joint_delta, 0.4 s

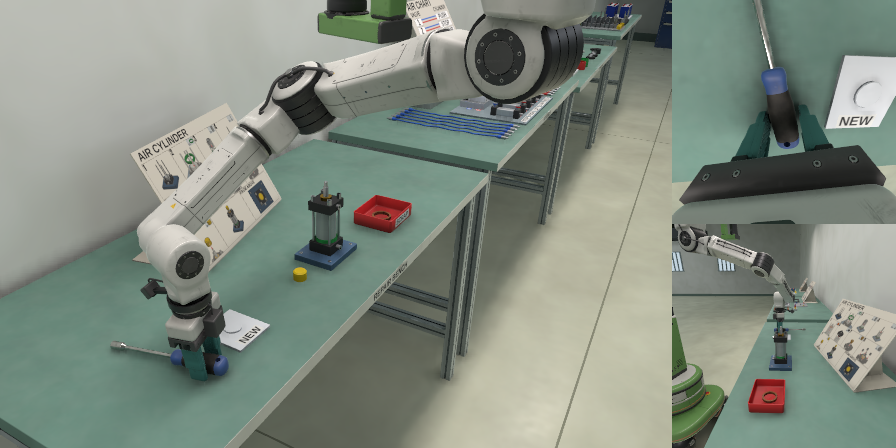R joints -3 75 -123 75 -100 61 57, 677 294 16, 1 -11 -99, 48 -87 10, 42. Torso joints 570. Base. Camera -52 676 684, 65 -61 -45, -68 -73 1

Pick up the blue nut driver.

R500500500499500500499460 B500500500
